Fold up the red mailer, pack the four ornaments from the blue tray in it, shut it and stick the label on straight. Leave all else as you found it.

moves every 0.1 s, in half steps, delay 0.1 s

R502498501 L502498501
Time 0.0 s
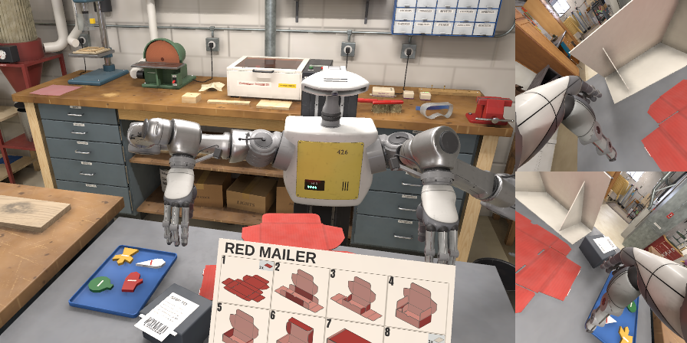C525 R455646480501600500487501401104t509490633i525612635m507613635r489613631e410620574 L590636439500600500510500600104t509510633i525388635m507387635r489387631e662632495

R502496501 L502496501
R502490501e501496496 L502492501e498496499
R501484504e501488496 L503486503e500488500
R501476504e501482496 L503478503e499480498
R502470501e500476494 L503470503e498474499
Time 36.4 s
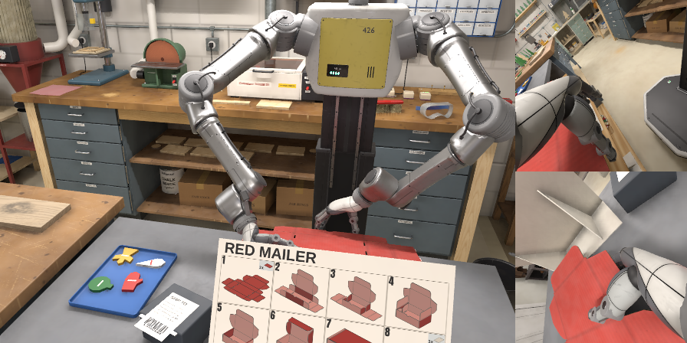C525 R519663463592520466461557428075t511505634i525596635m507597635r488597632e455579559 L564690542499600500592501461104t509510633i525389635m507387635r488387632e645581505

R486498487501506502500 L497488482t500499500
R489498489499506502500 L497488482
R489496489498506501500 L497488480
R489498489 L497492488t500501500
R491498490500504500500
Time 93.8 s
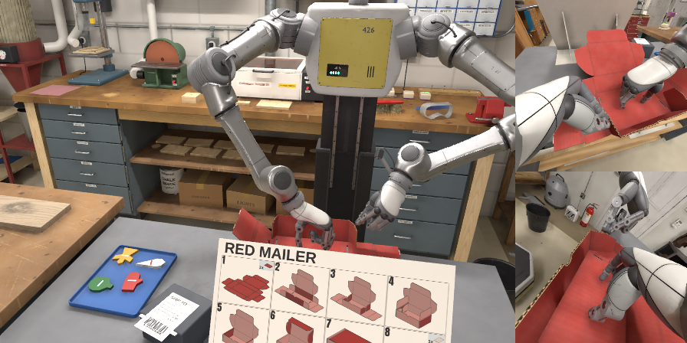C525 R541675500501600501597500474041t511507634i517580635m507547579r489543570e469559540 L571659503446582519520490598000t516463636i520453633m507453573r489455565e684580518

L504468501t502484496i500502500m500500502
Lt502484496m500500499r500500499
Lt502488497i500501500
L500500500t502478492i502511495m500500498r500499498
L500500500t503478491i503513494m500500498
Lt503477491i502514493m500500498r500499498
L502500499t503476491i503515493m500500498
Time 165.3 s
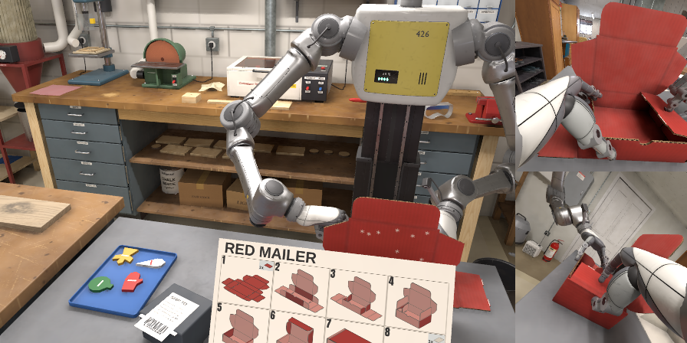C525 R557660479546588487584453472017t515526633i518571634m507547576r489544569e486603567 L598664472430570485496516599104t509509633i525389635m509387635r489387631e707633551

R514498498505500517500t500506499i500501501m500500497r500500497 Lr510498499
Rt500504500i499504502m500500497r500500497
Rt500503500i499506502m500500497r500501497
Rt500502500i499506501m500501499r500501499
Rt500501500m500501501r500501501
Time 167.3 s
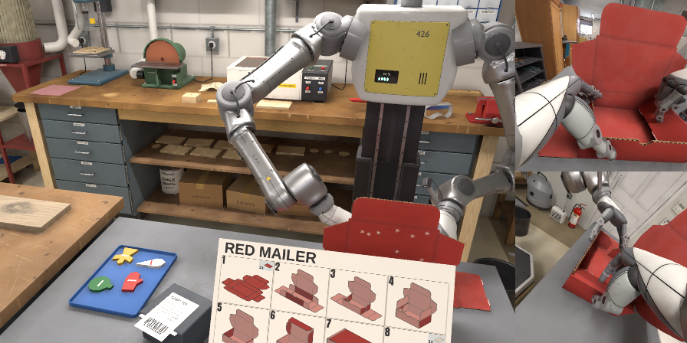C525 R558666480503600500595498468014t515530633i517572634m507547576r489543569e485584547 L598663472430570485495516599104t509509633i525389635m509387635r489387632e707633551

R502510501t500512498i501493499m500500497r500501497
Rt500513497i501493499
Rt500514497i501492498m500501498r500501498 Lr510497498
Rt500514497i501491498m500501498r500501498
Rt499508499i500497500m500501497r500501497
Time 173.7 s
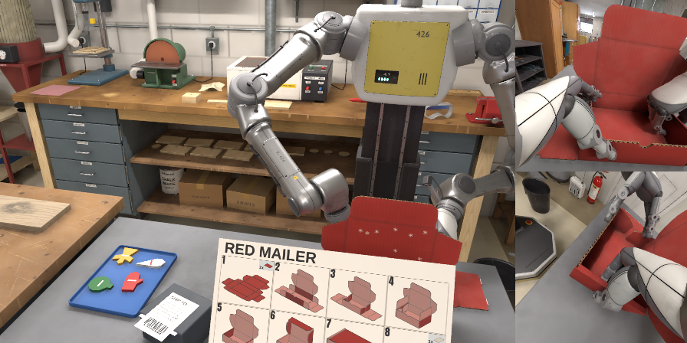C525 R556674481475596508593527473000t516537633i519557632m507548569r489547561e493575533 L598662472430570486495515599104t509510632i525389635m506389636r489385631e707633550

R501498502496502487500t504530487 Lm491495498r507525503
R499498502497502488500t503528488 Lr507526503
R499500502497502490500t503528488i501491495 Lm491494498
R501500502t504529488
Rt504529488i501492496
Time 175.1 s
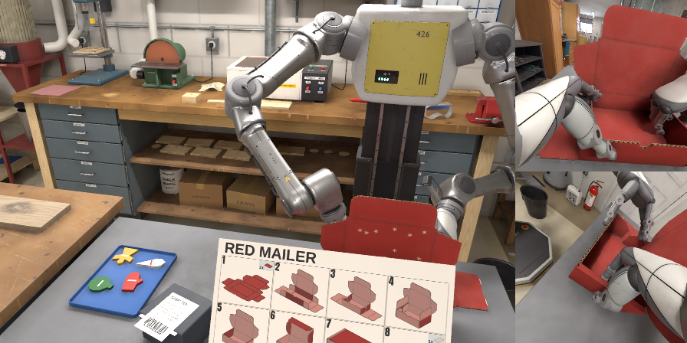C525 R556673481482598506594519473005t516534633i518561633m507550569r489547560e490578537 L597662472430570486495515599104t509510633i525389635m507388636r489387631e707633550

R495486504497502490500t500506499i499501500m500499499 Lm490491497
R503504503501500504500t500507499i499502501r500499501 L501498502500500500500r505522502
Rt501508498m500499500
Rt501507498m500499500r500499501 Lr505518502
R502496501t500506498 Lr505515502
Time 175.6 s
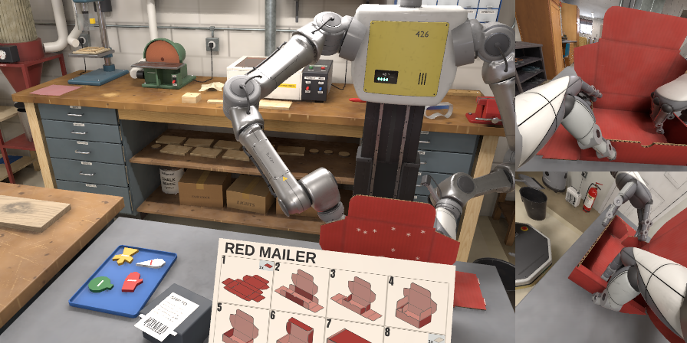C525 R556673481483598506594518472007t516533634i517563634m507549569r489546560e489578538 L597662472431570486496516599104t509509633i525389635m507388636r489395632e707633550

Rr500500501 Lm490491497r505513502
Rt500506499i500501500 Lr506511501
R500496500499500496500t500505499m500499501r500499502 L500504500m490491497r506510501
R498488499497500490500t500505499i500502500m500499502 L500508500507500504500r506508501
R496482501497502488500r500499502 L500510500r505507501
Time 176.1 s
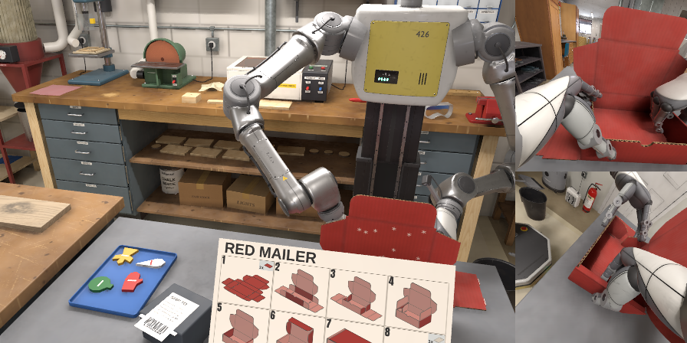C525 R556673481484599505595517472008t516532634i517564634m507549570r489546561e489578538 L597662472430570486496516599104t509509633i525389635m507387635r489394633e707632550

R494484502497502490500m500499501r500499502 Lr505507501
R494490502 Lr505506501
R496496501499500496500t501506498m500499500 Lt500500501m488494498r505506501
Rm500499500r500499501 Lt500502500m488495498r504505501
Lt500502499r504504500
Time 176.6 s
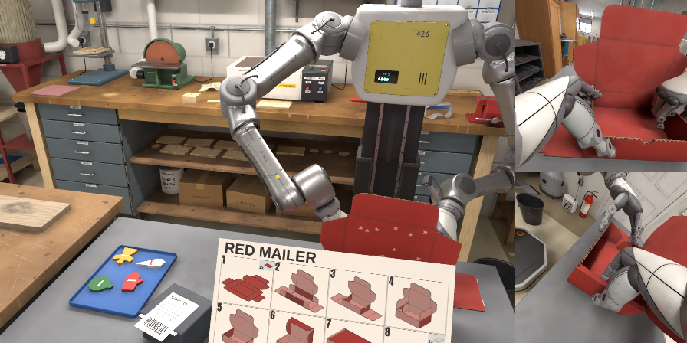C525 R556670480490599504595511472010t515531635i517566634m507548573r489545564e487579541 L597662472430570487496515599104t509507633i525389635m508385635r490392633e707632550

Lt500502499m487496498r504503500
Rr500500501 Lt500502500m487497499r504502500
Lr504502501
Lm487498499r504501501
Lm487499499r504500500
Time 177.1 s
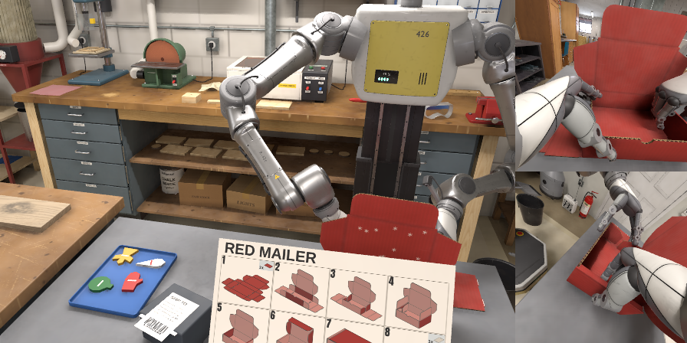C525 R556670480490599503595511472010t515531634i517566634m507548574r489545564e487579542 L597662472429570487496515599104t509510633i525389635m507384635r489391632e707633550

Lm487500499
Lr504499500
Lm487501499r505498500
hold
Rt501507499i500499500 Lm488502500r505499500
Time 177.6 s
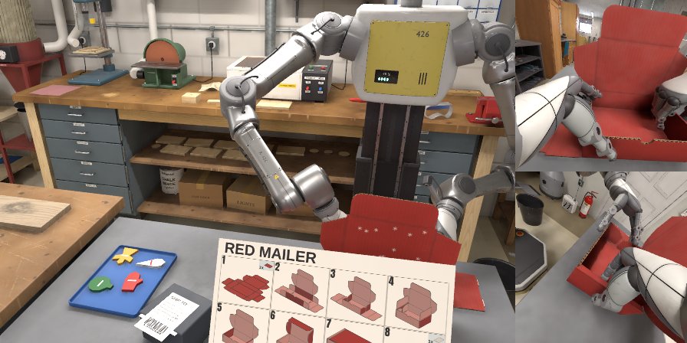C525 R556670480490599503595510472010t515531634i517566634m507548574r489545565e486579542 L597662472430570487496515599104t509510633i525389635m507385634r488389632e707633550

Rt501508499i500498500m500499498r500500499 L500508500
Rt501508499m500500498 Lm488503500r505499499
R501498502t500504499i500502500m500499500r500499501
Rt499496499i499510501m500498504r500499505 Lm489503501r506500499
Rt499491499i499514501m500499503 Lm490503501
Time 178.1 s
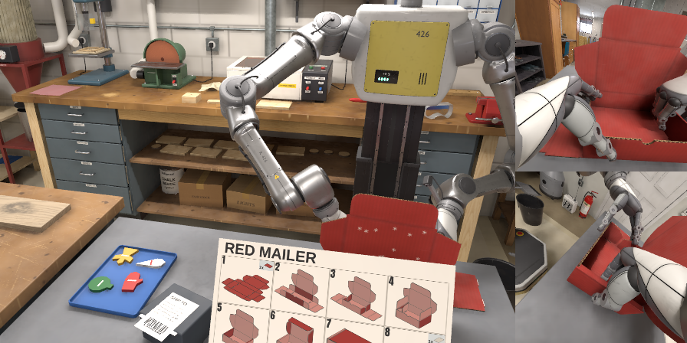C525 R555670481490599504595511472009t515532635i517565634m507549574r489545564e486579542 L597662472430570486496515599104t509510633i525389635m505385634r488386631e707633550

Rt499491500m500500503r500499506 Lm491504501r506501500
Rm500500503
Lm491504501r505503501
hold
R501498502499502498500 Lm492504501
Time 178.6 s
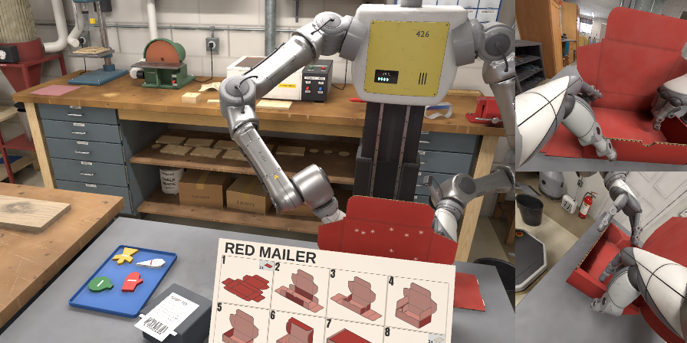C525 R555670481491599503595510472025t514522634i516579635m507547580r489543572e486579542 L597662472430570486496515599104t509510633i525389635m505386635r489385631e707633550

R497492503498502492500 Lr505503501
R491488505496502487500t500501500 Lr505503501
R490492507494502479500 Lm493503501r505504501
R490498507492502473500 Lr505504500
R491502505492500471500
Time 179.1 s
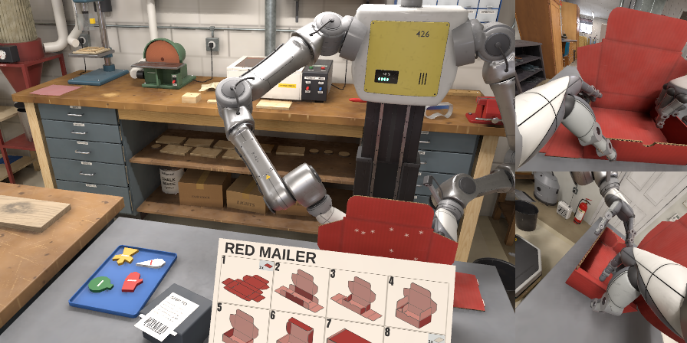C525 R555668481501600501595500470025t514522634i516579635m507547580r489543572e483583548 L598662472429570486496515599104t509510633i525389635m505387635r489386631e707633550

R490502503491500474500
R494502502493502483500 Lr504504501
Rm500500501 Lm493503500
Lr504505501
Lm494503500
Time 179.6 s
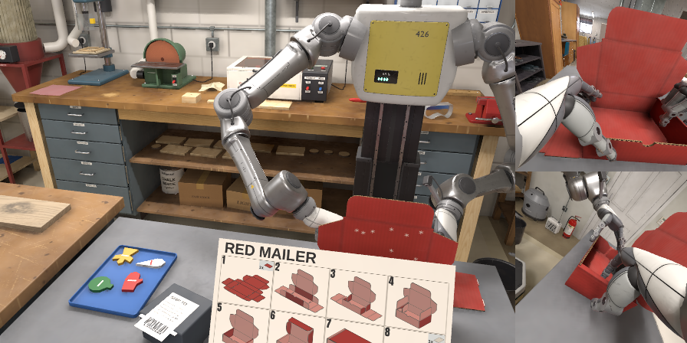C525 R553668481519598495593480470024t514522634i516579635m507547580r489543572e482592559 L597662472430570486496515599104t509510633i525389635m506387636r489386631e707633550

Rt501502500i500499500
R502504501t501505500i500496500
R502506501t501505500 Lr503505501
Rt501504500i500496500
Rt501504500i500496500 Lr503506501
Rt501504500i500496500
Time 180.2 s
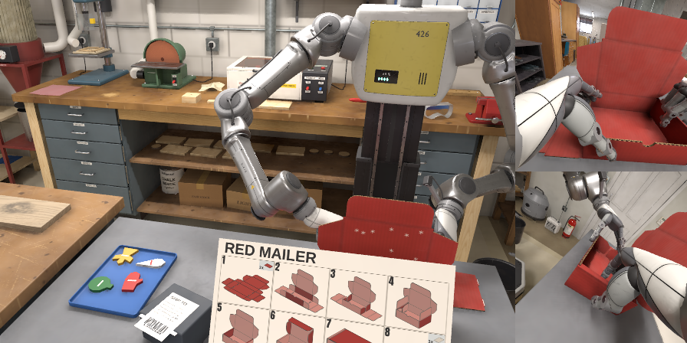C525 R554668481519598495593480470017t515528634i517575635m507547579r489543572e483593559 L597662472429570486496515599104t509510633i525389635m506388635r489386631e707633550

Rt501504500i500496500
R501508502t501504500i500496500 Lr502506502
R501512502t501504500i500496500 Lm494502500
R501516504t501504500i500495500
R501522504t501504500i500495500 Lr502507501
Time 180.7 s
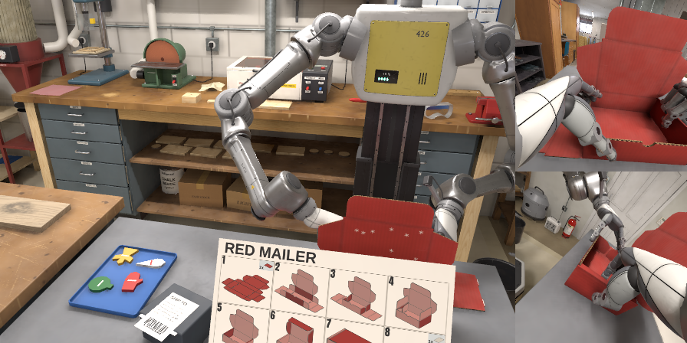C525 R554668481519598495593480470009t516533634i517570635m507547578r489543572e483593559 L597662472429570486496515599104t509510633i525389635m506388635r489386631e707633550

R499524504t500504500i500495500 Lm495502501
R500528506t500499500i501495500
Ri501495500
Ri501495500
Ri500495500 Lr501507502
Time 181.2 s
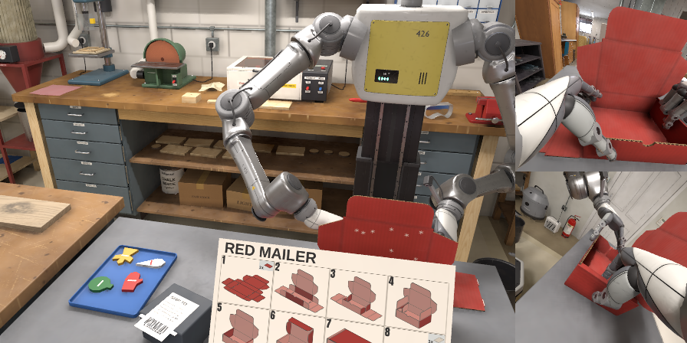C525 R554669481519598494593480470004t516534635i518561636m507548574r489543572e483593559 L597662472429569487496515599104t509510633i525389635m506387636r489386631e707632550

Rt500502500
Rt501506499i501496498m500499505r500500499 Lr501508502
Rt501511497i502492496m500499502r500500497 Lm495502500
Rt501511497i501491496m500500499
R498518507t501511497i501492497m500500498r500500497 L499504504
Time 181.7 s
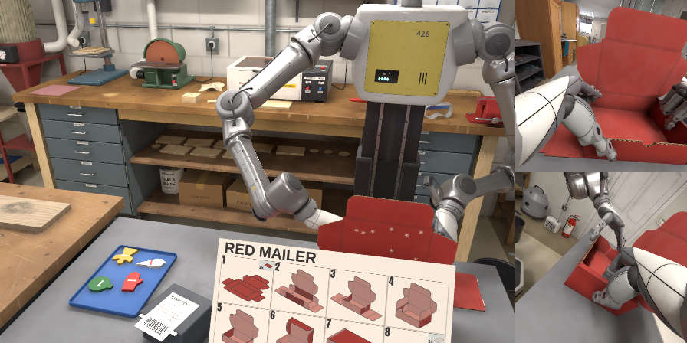C525 R554669481519598494593480470002t516535634i518557635m507549573r489543570e483593559 L597662472429569487496515599104t509510633i525389635m506387636r489387631e707633550

R498512507t501511497m500500499r500500497 L499500504
R498506507t501511497m500499499r500500497 L499494504
R500502506t501510497m500499499r500500497 L500490506
L502488506m496500500
Rt500509497m500499498r500501497 L501488504m498499500r503504501
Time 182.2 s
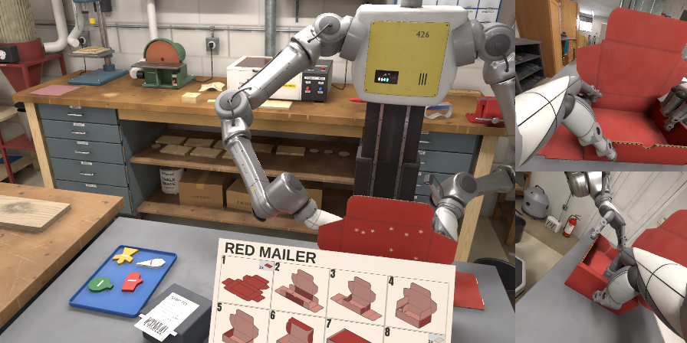C525 R554669481518598495593481470002t516536634i518557635m507550570r489543565e483593559 L597661472429570488496513599104t509510633i525389635m505390636r488390632e708632549

Lm498498499r503503500
Lm499497499r503502500
R501506504t500509498m500499499r500501498 Lm499496499r504501500
R501510504
R501514504 Lm499496499r504500500
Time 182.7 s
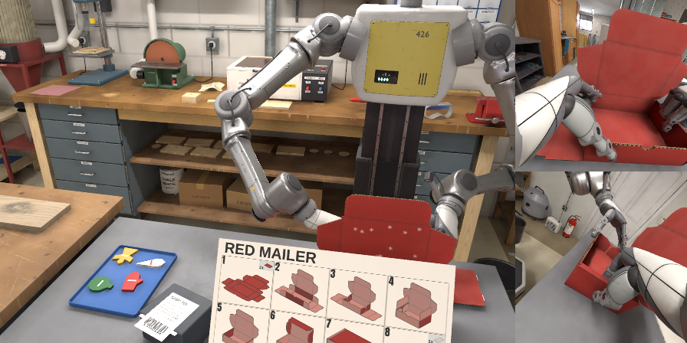C525 R554669481519598495593481470001t516536634i518557635m507549568r489545562e483593559 L597660473429570488496512599104t509510633i525389635m505390636r488390632e709632549

R501518504t501510497r500502499 Lm499495499
R501524504 Lr503500500
R499528504
Lr503500500
hold
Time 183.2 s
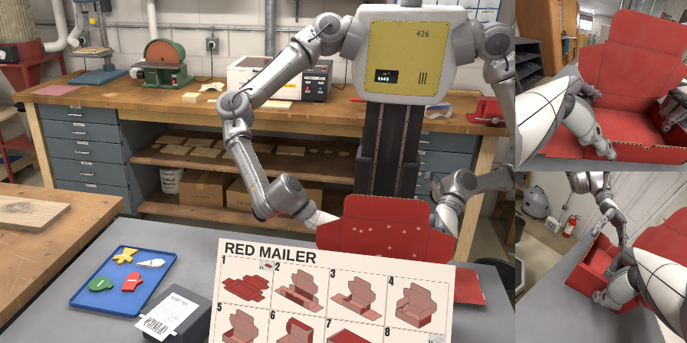C525 R554670481519598494593480470002t516536634i518556635m507550566r489547560e483594559 L598659473429570488496512599104t509510633i525389635m506388635r489388632e708632549

R499526504 L499500498
Lm498496499
Lm498496500
Lr502500499
hold
R499520504
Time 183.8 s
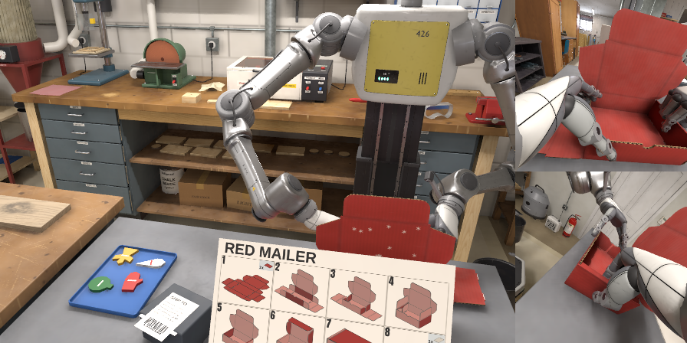C525 R554670481518598494593481470002t516535634i518556635m507550566r489547560e484594558 L598659473429570488496513599104t509510633i525389635m506387636r489387631e708632549

R499516504 L502498499r501501500
R501510502 L509490504m499497499
R501504502 L517482508r501501501
R501504502 L521478509
L521470509m501502500r499500500e528482488
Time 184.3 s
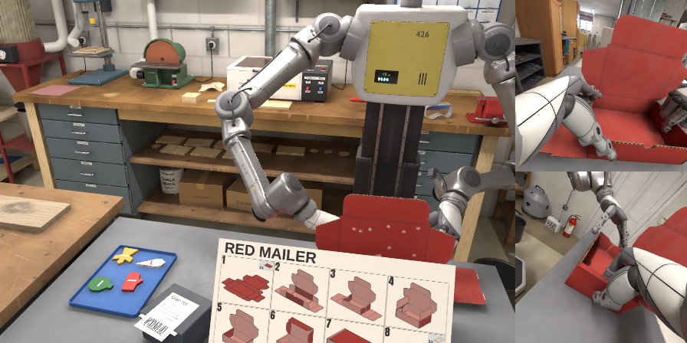C525 R554669481518598495593481470001t516535634i518556635m507549567r489547560e483593558 L600657474429570488496512599104t509510633i525389635m505384635r490387631e711631549

L516454506500502500500m501503500
L511444501499506498500t500498501i499500500m501504501r499501500
L502460499498518492500t500495502r499502500
L495484495497528488500t500490503i500502501m500503501r499504500
L492496492496532487500t500499500i500501500m500503500
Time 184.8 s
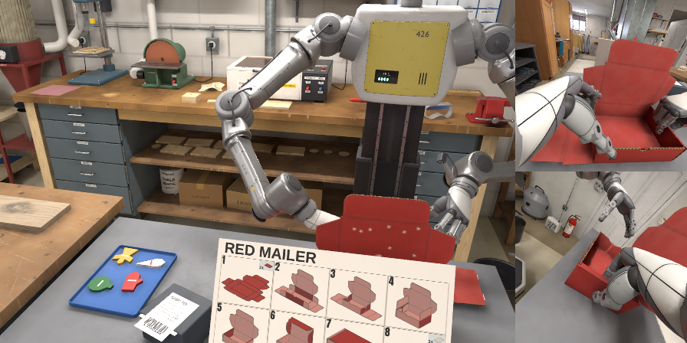C525 R554669481519598495593481470001t516535634i518556635m507549567r489547560e483593559 L603647474431572494505514599102t509507634i524390636m506388636r489389631e719624541

L490500494496534487500i500499500m500499500r500503500
L491498496494534485500t499498500i500501500m500500499
L491498496494534485500t500501500i500502500m500502500r500503500e512432416
L490498494496534487500t500500499i500504500m500504500r500503500
L490498493496534487500t500499499i500503499m500505500r500504500
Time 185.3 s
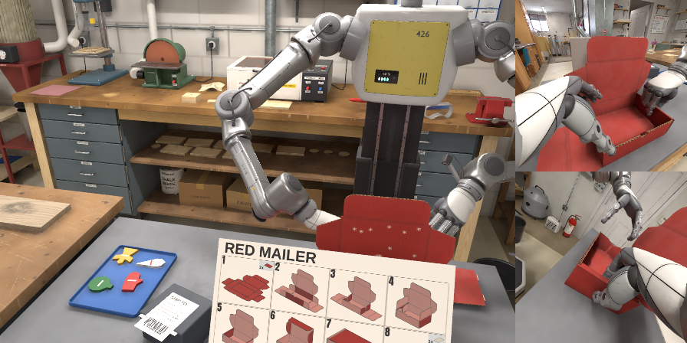C525 R554669481518598495593481470001t516535634i518556635m507549567r489547560e483593559 L600647474442581510537516592097t509505635i524393636m506391635r489394631e724609520

L488498495496536485500i500503500m500505500r500503500
L488498495496536485500t501496500i500504500m500505500r500504500
L488498493496534487500t501496500i500505500m500505500
L488498495496534487500t501496500m500505500r500504500
L489496497496534485500t501496500i501503500m500504500
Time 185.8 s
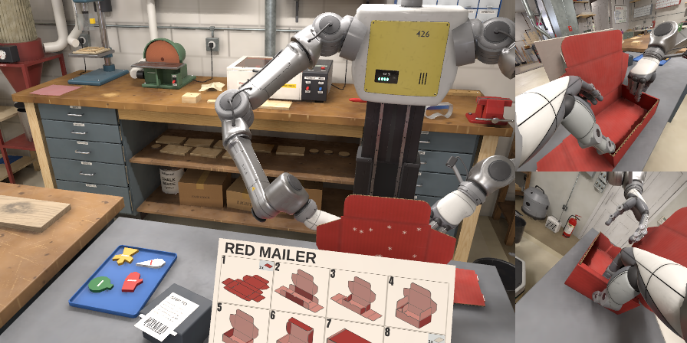C525 R554669481518598495593481470001t516535634i518556635m507549567r489547560e483593559 L597647473459588523566512574084t510500634i524400636m506399635r489399631e721590500

L489496497494534485500t501496500i501504500m500504500r500504500
L486496496494534485500t501496500i500504500m500503500
L484498496496534485500t500497500i500502500m500501500r500504500
L485498498496534485500t500492500i500504500m500503500
L487496497496534485500t500498500i500503500r500503500
